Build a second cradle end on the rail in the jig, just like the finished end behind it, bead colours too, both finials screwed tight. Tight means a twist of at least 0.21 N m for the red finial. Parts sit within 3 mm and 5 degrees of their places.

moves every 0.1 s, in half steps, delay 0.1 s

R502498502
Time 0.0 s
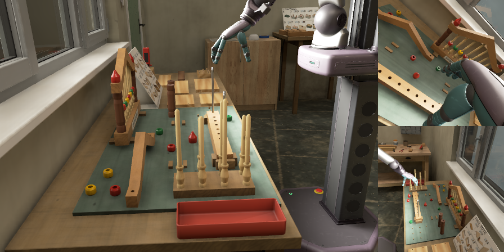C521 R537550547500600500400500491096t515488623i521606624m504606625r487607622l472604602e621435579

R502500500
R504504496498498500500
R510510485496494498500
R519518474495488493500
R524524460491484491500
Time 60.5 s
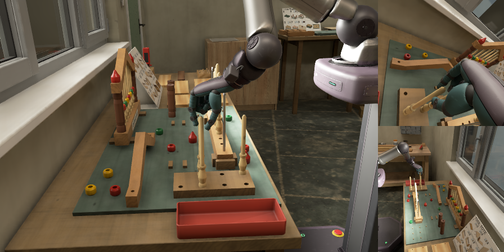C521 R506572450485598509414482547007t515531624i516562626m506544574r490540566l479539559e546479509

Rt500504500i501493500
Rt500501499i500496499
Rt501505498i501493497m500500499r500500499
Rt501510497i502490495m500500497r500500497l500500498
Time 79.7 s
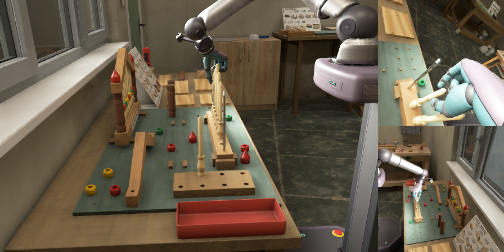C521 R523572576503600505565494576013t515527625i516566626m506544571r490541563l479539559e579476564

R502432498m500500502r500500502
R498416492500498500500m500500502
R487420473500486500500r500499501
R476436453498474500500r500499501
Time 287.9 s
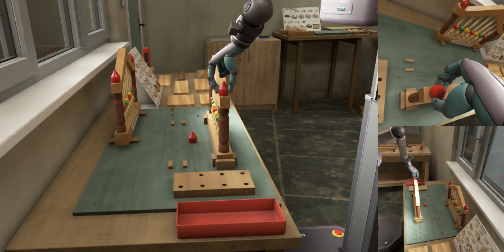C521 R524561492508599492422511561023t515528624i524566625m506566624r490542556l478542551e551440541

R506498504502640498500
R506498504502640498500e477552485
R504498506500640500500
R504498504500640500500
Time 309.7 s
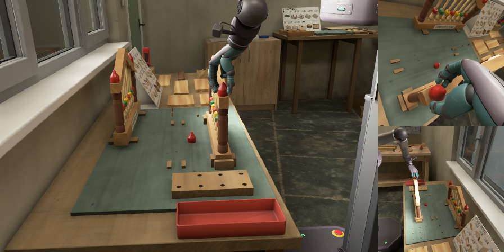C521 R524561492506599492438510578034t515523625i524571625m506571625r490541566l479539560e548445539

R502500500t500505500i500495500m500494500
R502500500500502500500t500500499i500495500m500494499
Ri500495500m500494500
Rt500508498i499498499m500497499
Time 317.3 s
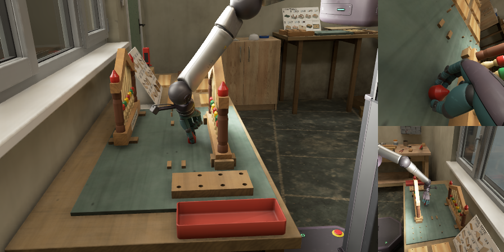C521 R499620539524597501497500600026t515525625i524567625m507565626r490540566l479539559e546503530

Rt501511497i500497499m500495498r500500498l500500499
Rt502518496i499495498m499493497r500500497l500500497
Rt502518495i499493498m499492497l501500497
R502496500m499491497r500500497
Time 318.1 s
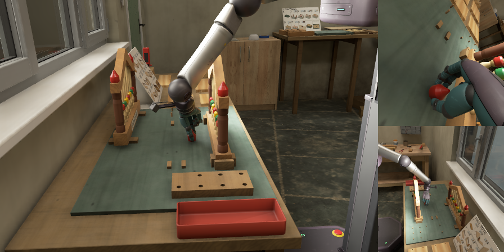C521 R499617539524597501497500600023t516528624i524566625m506565625r490540560l479540555e545501532

R486400493500472500500r500501497l500501498
R470378491500454500500
R456362492500436500500
R454354494500426498500i499493498r499501499l500501498
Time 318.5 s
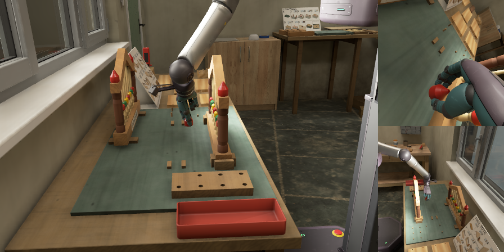C521 R495599538523597505479500598023t515528624i524566625m506565625r490541558l479541553e544485537

R458354496500418498500e522358539
R468356497500414500500e536360544
R484364493500410500500r500501499e550364546
R501376486500412500500e558372543
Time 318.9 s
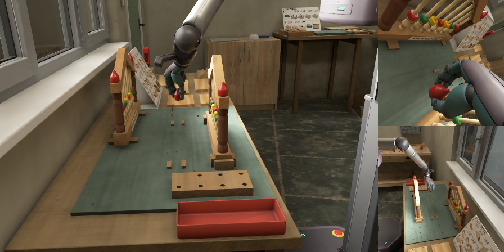C521 R488574537518597516435500576023t515528624i524566625m506565625r490542557l478542551e546461544

R517396479500422500500
R525418475498436500500
R523450481498458500500
hold
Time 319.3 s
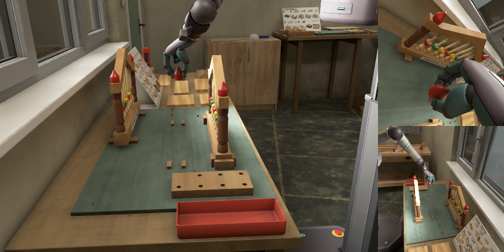C521 R489558535510597522410500543023t515528624i524566625m506565625r490542556l478542551e556440550

hold
hold
hold
B500499500
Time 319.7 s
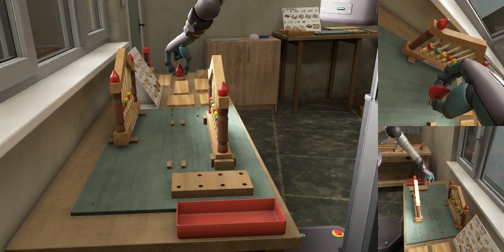C521 R491555533508597523406500534023t515528624i524566625m506565625r490542556l478542551e558437551

B497494500
B492483500
B486471499
B481460499
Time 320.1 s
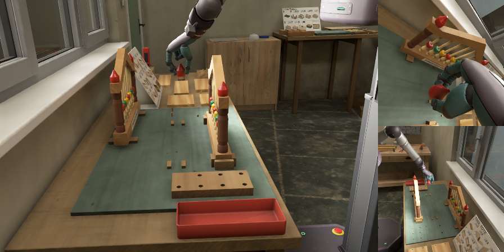C521 R492555535509597523406500535023t515528624i524566625m506565625r490542556l478542551e560437554

B477451499
B474445500
B472441499
B472440499
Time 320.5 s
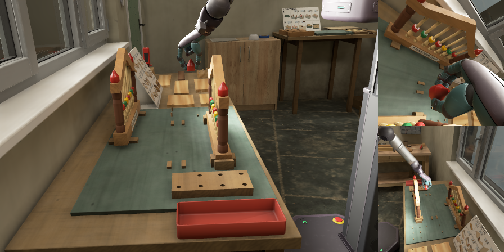C521 R501555556509597523406500535023t515528624i524566625m506565625r490542556l478542551e568437573

B473441499
B475446499
B477453499
B482462499
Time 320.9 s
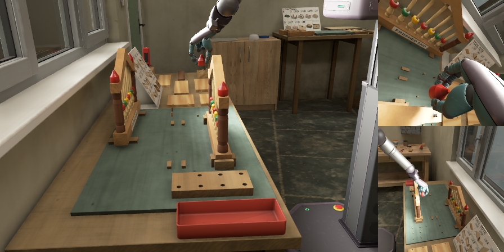C521 R512555584509597522406500535023t515528624i524566625m506565625r490542556l478542551e579437598

B487472500
B493484500
hold
hold
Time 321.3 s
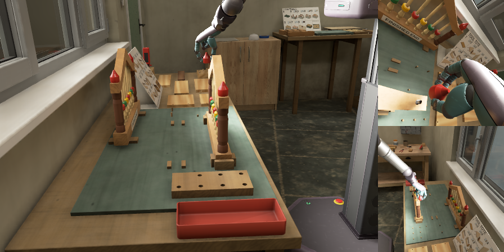C521 R517555595509597522406500535023t515528624i524566625m506565625r490542556l478542551e584437611

hold
Rt499516496i498492498r500501500
hold
hold
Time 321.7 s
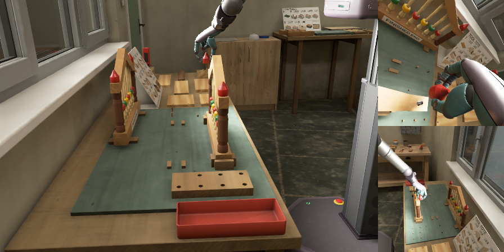C521 R517555594509597522406500535023t514527624i523565625m506565625r490543556l478542551e584437611

hold
hold
R510484490502492500500
R517472485502486502500
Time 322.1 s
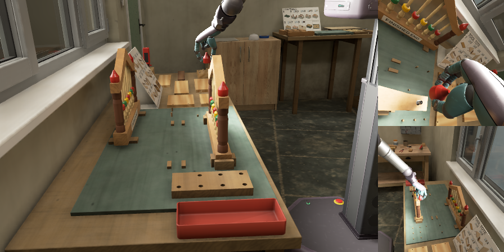C521 R517555594509597522406500535023t513527624i523565625m506565625r490543556l478542551e584437611

R517472485t502516495i499493498m501491496
hold
R504496496500498500500
hold
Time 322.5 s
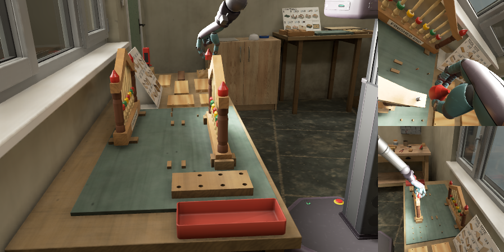C521 R519552592506597524404499530023t514527624i523565625m507565625r490543556l478542551e587433611

hold
hold
R502498500
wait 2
R502498498
Rt503517496m499492497
hold
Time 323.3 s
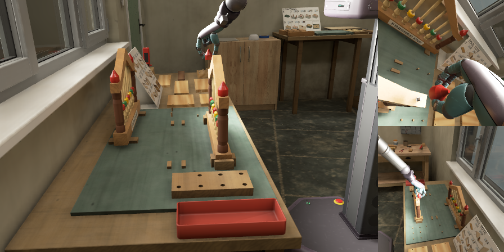C521 R519552592507597524404499529023t514527624i523565625m507565625r490543556l478542551e586433611

hold
R502498500t501511497i499496499m500494498
B500499499
Ri499495499 B501496498
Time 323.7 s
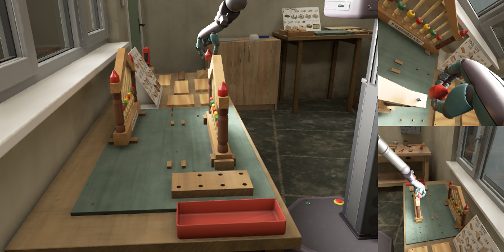C521 R519552592507597524404499529023t515527624i523566625m506565625r490543556l478542551e586433610

B501495497
hold
hold
hold
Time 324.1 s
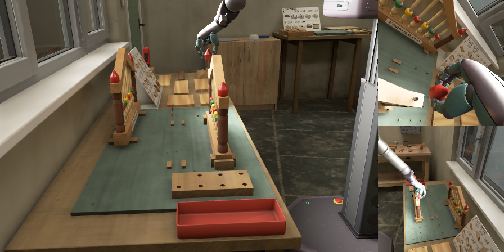C521 R518552594507597524405499530024t515527624i523566625m507565625r490543556l478542551e586433612

hold
hold
hold
R514502486502490502500
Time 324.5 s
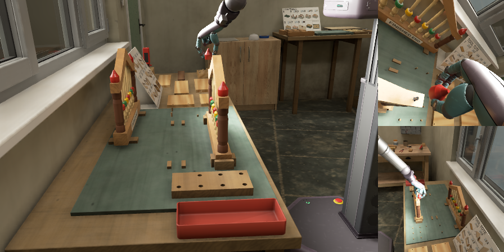C521 R519552594507597524405499530024t515527624i523566625m507565625r490543556l478542551e586433612

R523508475502480502500
R525518471502480502500
R515526478502486502500
R506524488
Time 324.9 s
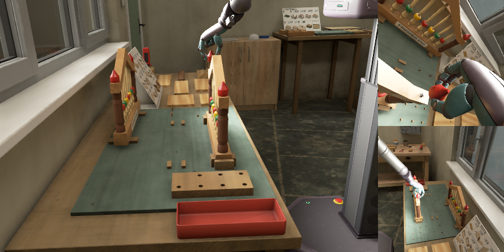C521 R521554590504597525402498521024t515527624i523566625m507565625r490543556l478542551e587433613

hold
hold
hold
R506500502
R506504502t499511497
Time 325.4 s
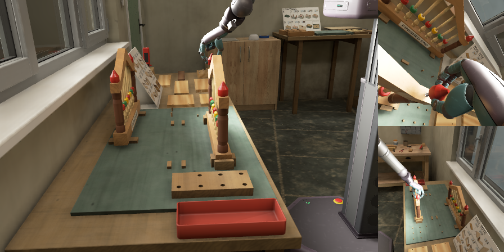C521 R522556589503597526402498519024t515527624i523566625m507565625r490543556l478542551e585436613

R508508502
R506512500
R504514500
R502516500
